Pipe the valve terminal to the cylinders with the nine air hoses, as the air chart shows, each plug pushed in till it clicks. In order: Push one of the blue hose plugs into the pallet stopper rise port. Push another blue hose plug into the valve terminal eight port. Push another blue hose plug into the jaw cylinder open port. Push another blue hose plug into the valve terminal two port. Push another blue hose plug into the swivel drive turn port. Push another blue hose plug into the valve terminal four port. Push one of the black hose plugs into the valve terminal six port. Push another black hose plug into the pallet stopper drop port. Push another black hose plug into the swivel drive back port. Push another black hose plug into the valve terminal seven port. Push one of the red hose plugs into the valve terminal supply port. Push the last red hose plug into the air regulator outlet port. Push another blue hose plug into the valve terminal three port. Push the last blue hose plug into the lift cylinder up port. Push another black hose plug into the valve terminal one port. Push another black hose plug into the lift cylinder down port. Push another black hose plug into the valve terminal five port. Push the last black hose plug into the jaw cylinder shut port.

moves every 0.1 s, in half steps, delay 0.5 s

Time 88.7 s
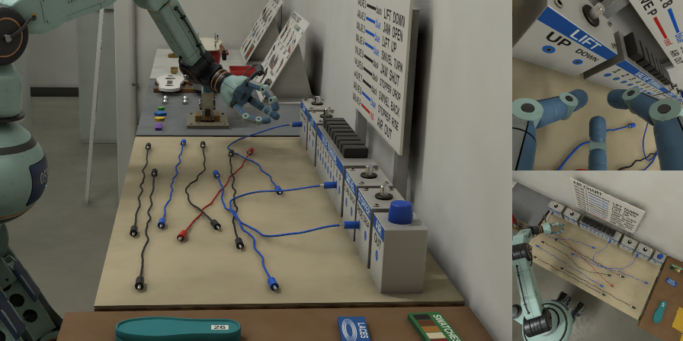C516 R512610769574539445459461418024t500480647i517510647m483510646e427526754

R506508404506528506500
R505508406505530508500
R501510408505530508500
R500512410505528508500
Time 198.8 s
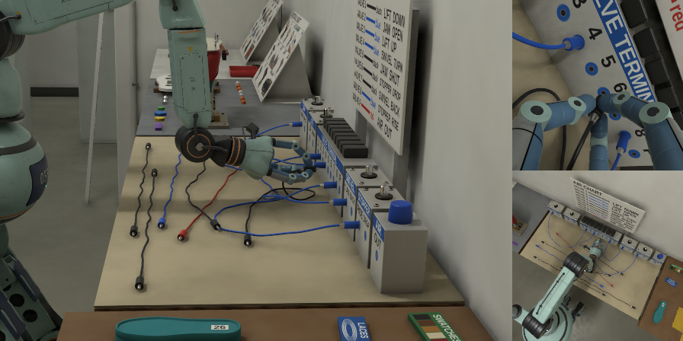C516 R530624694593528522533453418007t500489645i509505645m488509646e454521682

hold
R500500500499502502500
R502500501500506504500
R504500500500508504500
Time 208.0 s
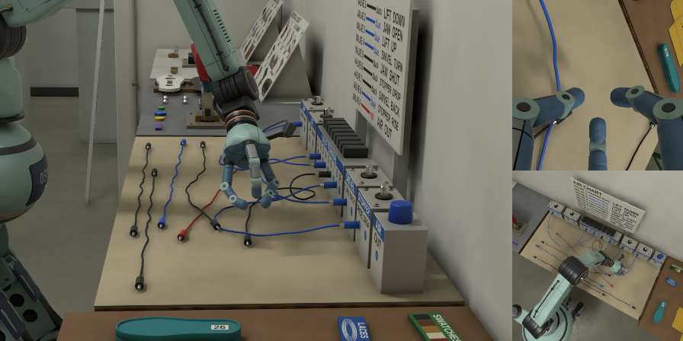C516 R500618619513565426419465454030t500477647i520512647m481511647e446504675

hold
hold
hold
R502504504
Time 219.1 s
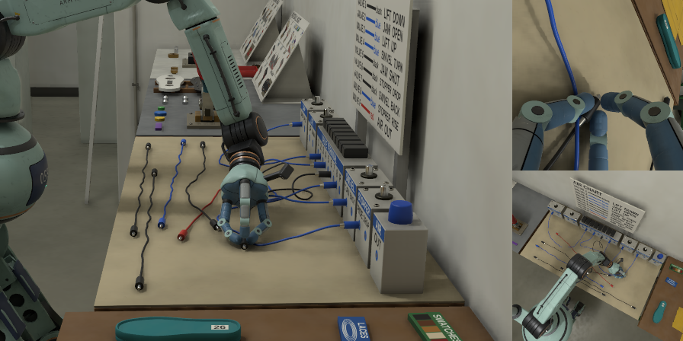C516 R496633616501556417413459471009t500487647i511506647m489507647e454522675

R496504481m498497500
R497506489
hold
R498504496t500501499m499496500
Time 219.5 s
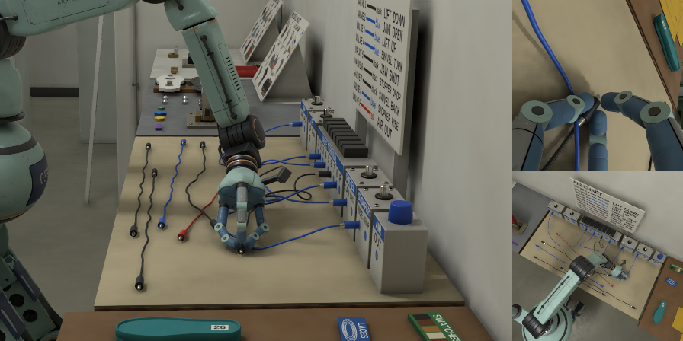C516 R495633611501556417413459471010t500487647i511506647m489507647e454522672

hold
hold
hold
R499504494513500501500t500502499
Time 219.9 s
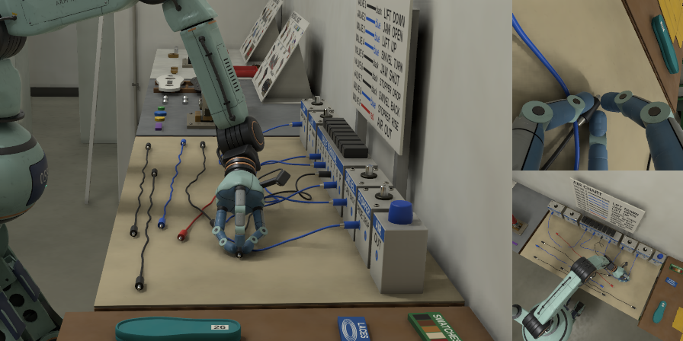C516 R495633607501556417413459471010t500487647i511506647m489507647e453522670

R500502493527500503500m499496499
R499500490532500501500
R499500487533500500500m499495499
R499500483531500500500t500502500
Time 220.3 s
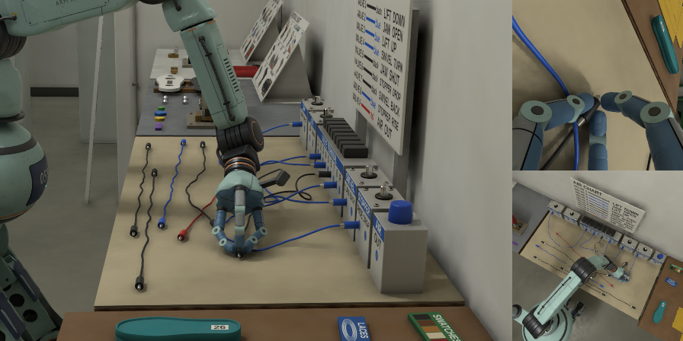C516 R494633607501556417413459471010t500487647i511506647m489507647e453522670

R501500479525500502500
R502502475514500500500
R502504471m501496499
R501506468m502496499
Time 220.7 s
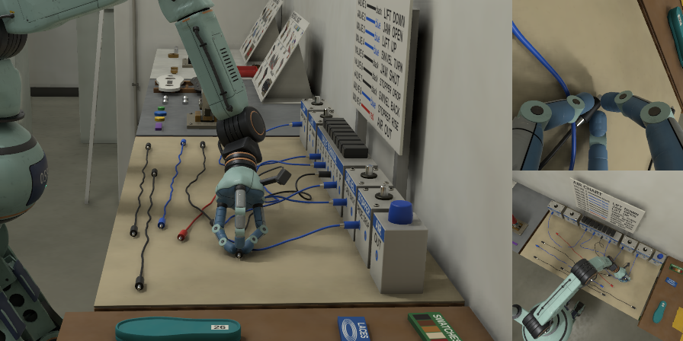C516 R494633606501568426414463465010t500487646i511506647m489507647e451517667

R504506464
R504506464m503496499
R500506467t500502499
R500506474
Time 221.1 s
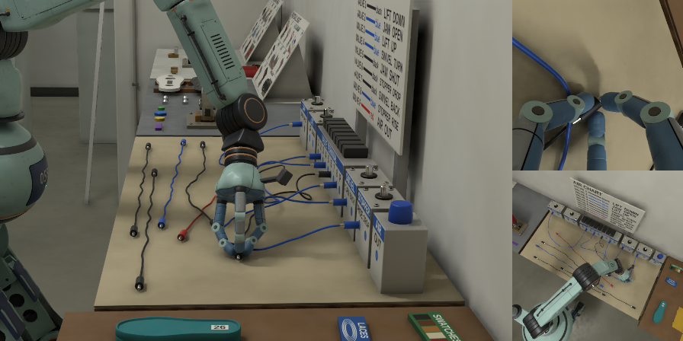C516 R495633602501579439414470459010t500487647i511506647m487506647e447513660

R500506481m503496499
R499504487
Rt500502499m503495499
hold
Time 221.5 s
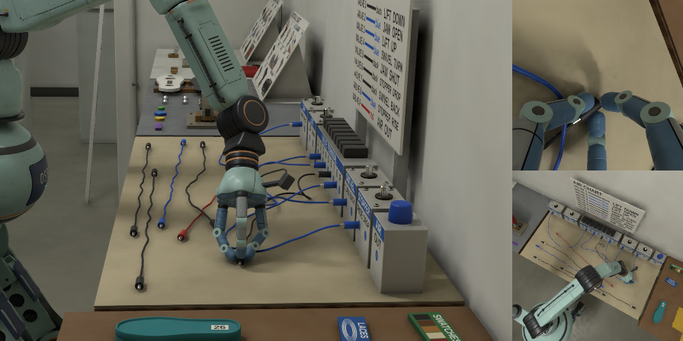C516 R495633596501580439414470459010t500487647i511506647m488506647e447515657

hold
R498500499m503495498
R496496502494500501500t500496499i505503500m498498498
R497496505486500500500t500493499i507504500m495500498
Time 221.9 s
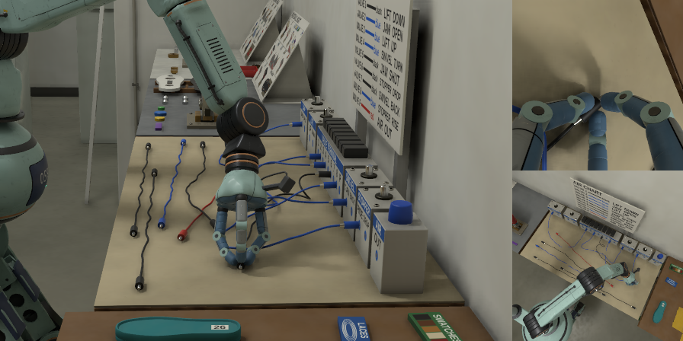C516 R495633592501580439414470459009t500487647i511506647m488507647e446516655

R499496509477500500500t500493499m494501498
R501498510471500501500m495504500
R501502510468500499500t500499501m497504501
R502504508471500498500t500500501
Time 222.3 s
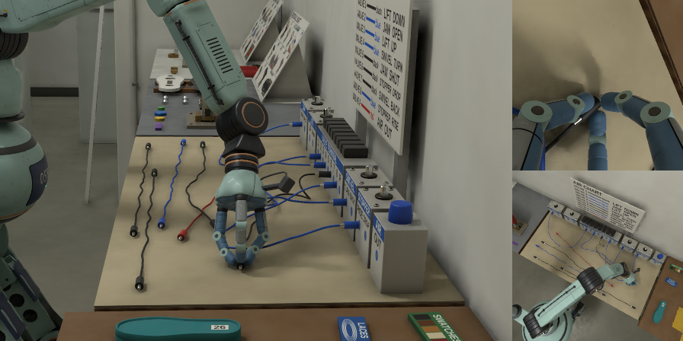C516 R495633592501579439414470460010t500487647i511506647m488506647e446515656

R501504506477500500500
R501502503486500500500
hold
hold
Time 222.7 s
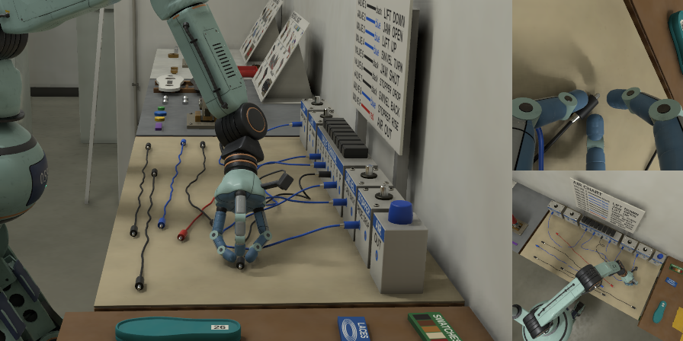C516 R495632593501569428414464464022t500480646i517510647m484507645e449517659

hold
hold
hold
R497502501
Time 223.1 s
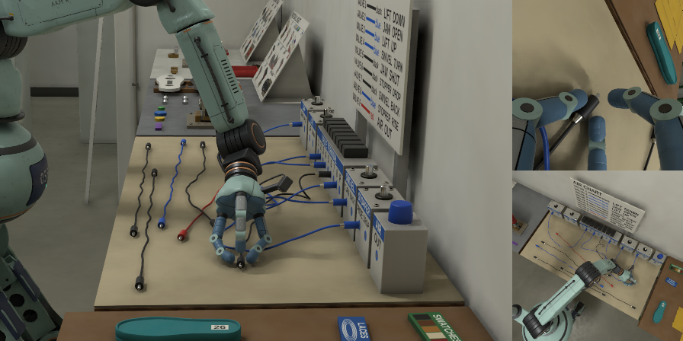C516 R495632594501556417414459471024t500480647i518510647m483509646e452523663

hold
hold
hold
R502500501
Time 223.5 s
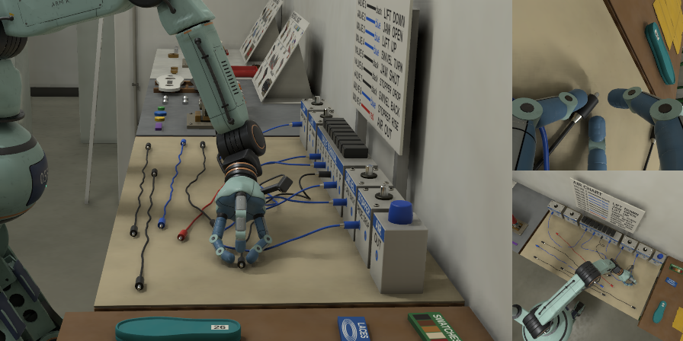C516 R495632594501555417414459471024t500480647i518510647m483509646e452523663

R503500502
R505502503502502501500
hold
R502504501
hold
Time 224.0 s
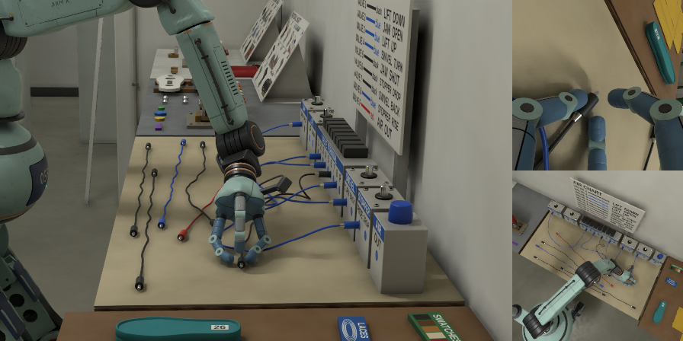C516 R495632595501556417414459471024t500480647i518510647m483509646e452523663

R500504500
R502504501
R502506501
R499504502
